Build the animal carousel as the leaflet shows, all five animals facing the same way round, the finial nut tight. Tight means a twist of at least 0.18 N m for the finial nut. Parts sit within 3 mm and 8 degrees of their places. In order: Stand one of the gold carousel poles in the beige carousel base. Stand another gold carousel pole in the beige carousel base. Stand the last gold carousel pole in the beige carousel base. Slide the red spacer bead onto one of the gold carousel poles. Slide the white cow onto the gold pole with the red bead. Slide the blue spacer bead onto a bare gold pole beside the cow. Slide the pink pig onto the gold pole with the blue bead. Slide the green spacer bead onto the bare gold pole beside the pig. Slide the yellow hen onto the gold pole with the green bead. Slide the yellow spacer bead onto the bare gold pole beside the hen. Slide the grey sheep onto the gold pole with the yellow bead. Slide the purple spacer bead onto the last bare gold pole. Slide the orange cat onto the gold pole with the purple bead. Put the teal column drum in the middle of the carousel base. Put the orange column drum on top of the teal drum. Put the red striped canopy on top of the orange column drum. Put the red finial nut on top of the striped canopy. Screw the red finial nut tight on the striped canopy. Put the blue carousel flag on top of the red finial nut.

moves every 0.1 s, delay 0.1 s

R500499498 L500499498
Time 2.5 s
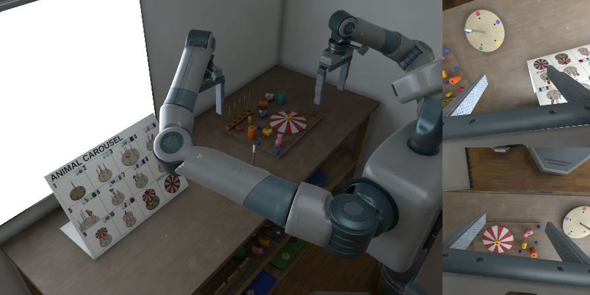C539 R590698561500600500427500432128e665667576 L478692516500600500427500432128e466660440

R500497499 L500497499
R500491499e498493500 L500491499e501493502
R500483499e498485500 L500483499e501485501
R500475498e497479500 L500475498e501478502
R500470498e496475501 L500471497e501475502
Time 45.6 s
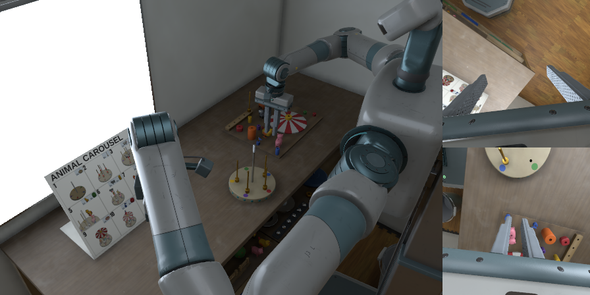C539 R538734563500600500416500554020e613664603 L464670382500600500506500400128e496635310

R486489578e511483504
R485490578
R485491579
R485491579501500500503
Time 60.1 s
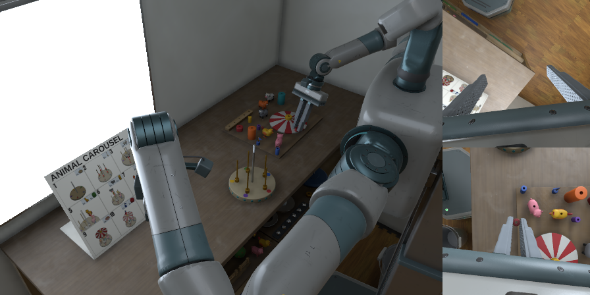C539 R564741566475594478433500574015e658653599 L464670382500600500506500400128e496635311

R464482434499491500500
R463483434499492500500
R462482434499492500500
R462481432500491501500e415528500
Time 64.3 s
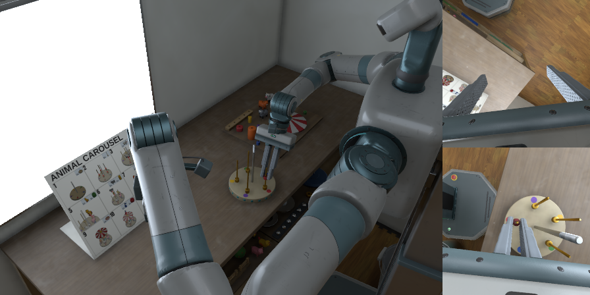C539 R531750507482594471416501554015e598686592 L464670382500600500506500400128e496635310

R500521500
R500512500
R501505500501500500514
R501501500500500500512
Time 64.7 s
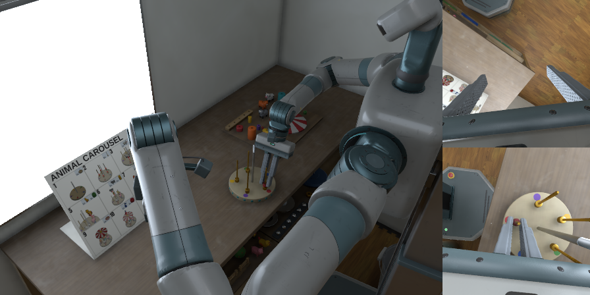C539 R531755507482594471416500554021e599689591 L464670382500600500506500400128e496635310

hold
hold
R501497500
R502488501
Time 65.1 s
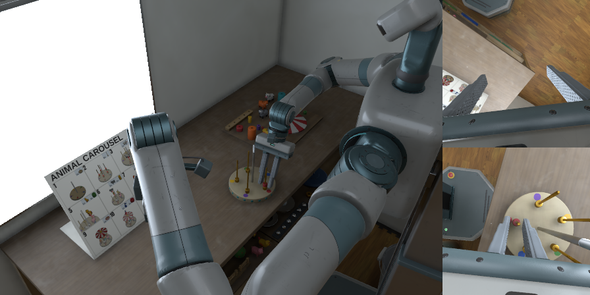C539 R531756507482594471416501554027e599689591 L464670382500600500506500400128e496635310

R502476501
R503460502e492478508
R502448503500501500500e490471510
R503440511500507500500e496465513
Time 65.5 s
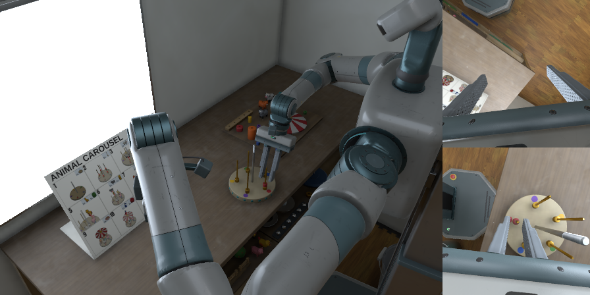C539 R531743508482594471416500554027e597683594 L464670382500600500506500400128e496635310

R504442523500515500500
R507461541500527500500
R508482556500536500500
R509499565500542500500
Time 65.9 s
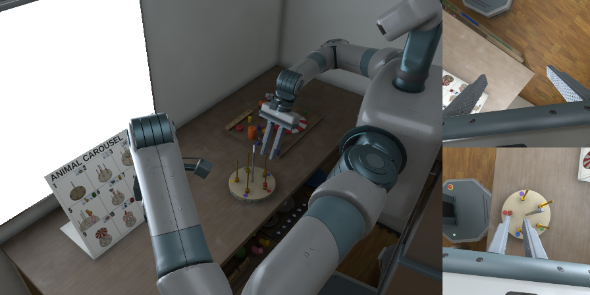C539 R533728520474594478435500576027e606673599 L464671382500600500506500400128e496635310

R509506568500545500500
R510510568500545500500
R511511567500545500500e543491503
R512510567501545500500
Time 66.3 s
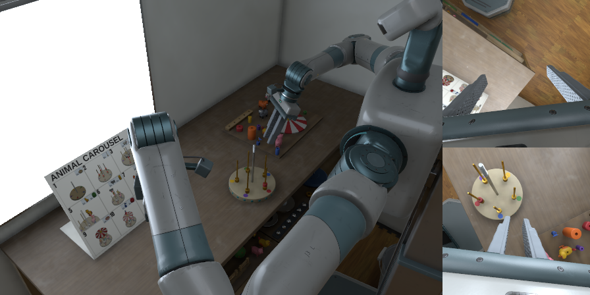C539 R536731545466594494485501599027e625670601 L464670382500600500506500400128e496635310

R513508568501545500505
R512507569501545500500
R511508569501545500500
R510508567501545500500
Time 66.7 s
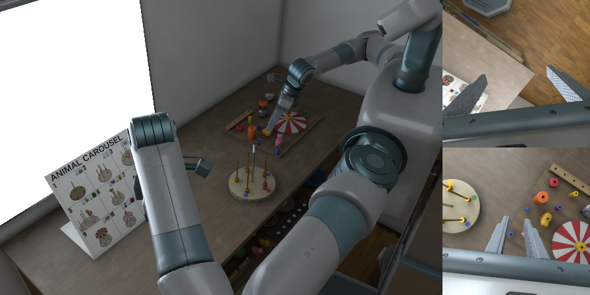C539 R540734569469594513540501591032e635668602 L464670382500600500506500400128e496635310

R509508566501545500500e503499500
R510508566501545500500
R511508567501545500505
R512509567501545500500
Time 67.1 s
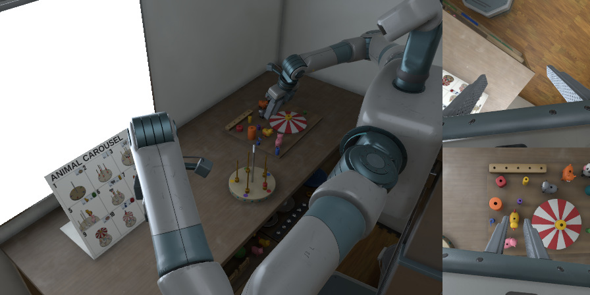C539 R543737594481594528583501555035e636668601 L464670382500600500506500400128e496635310

R512509566501545500500
R510509566501545500500
R509509566501545500500
R509509567501545500500e471507500
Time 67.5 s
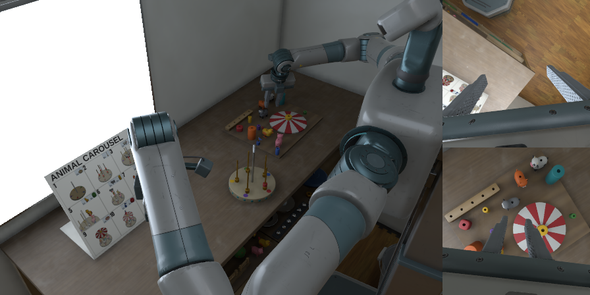C539 R546741618499594534600500502037e632670601 L464670382500600500506500400128e496635310

R510509566501545500500
R510508566501544500504
R510508564501543500500
R509508558501539500497
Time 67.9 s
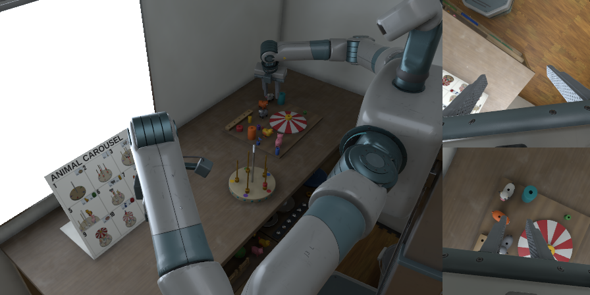C539 R550745642517594528586500448041e620673601 L464670382500600500506500400128e496635310

R507507550501533500500
R505505536501524500500
R503502524501516500500
R502500512502508500500
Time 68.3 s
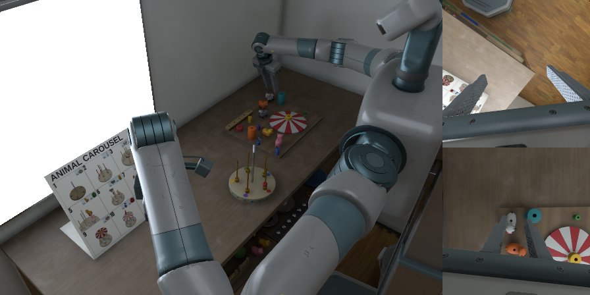C539 R552747657527594520563499422038e607674599 L464670383500600500506500400128e496635310

hold
R500499501501500500500
hold
hold
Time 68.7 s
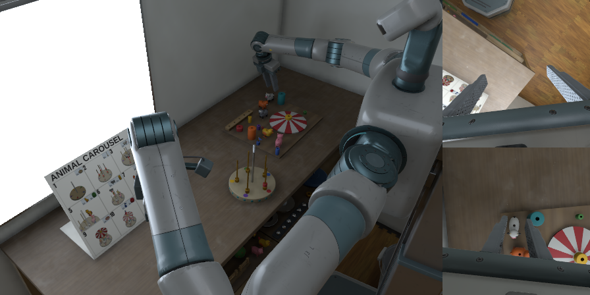C539 R552747659527594521561500420038e605674599 L464670382500600500506500400128e496635310

R500508500500495500500
R500517501500491500500
R500526501500491500500
R500529501
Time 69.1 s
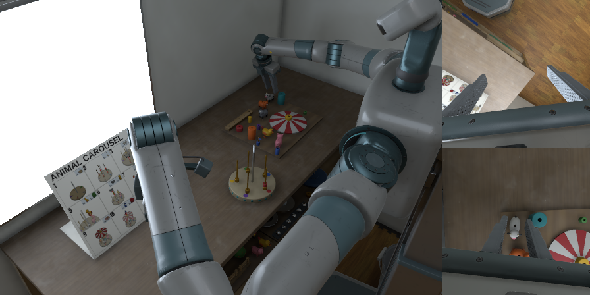C539 R552752659526594523567500425038e606676598 L464670382500600500506500400128e496635310

R500525501
R501519500500499500500
hold
R501504499501499501478
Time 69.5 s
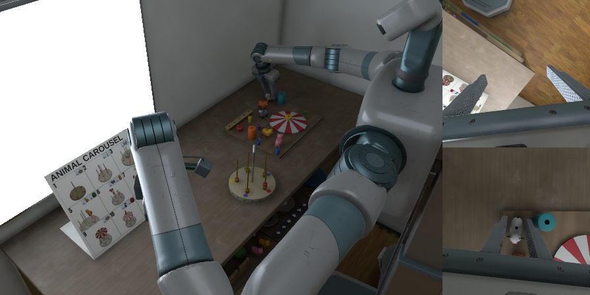C539 R552760659526594523568499427038e604679597 L464670382500600500506500400128e496635310

hold
hold
hold
R501497499
R501488499
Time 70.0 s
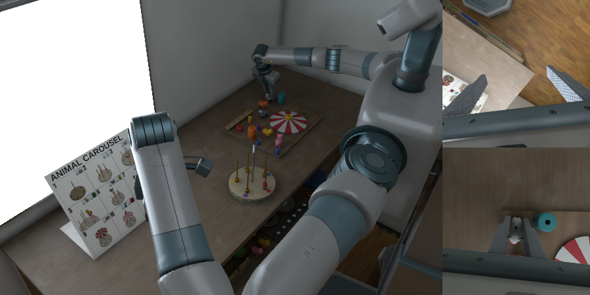C539 R552760659525594524569501427025e605679597 L464670382500600500506500400128e496635310

R499475497500499500500
R494459488499493500500
R487450476499486500500
R479453459500475500500
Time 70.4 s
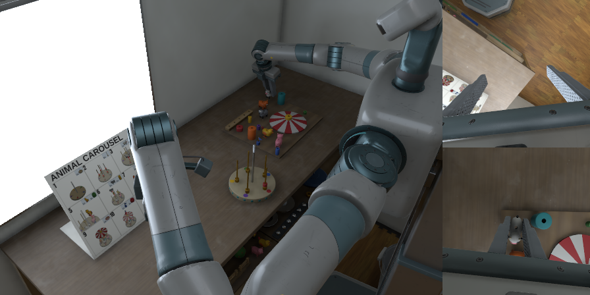C539 R550751657523594525572501431025e610674599 L464670383500600500506500400128e496635310

R472463445500467499500
R468473437499461499500
R466479434499458499500
R466480434499457499500
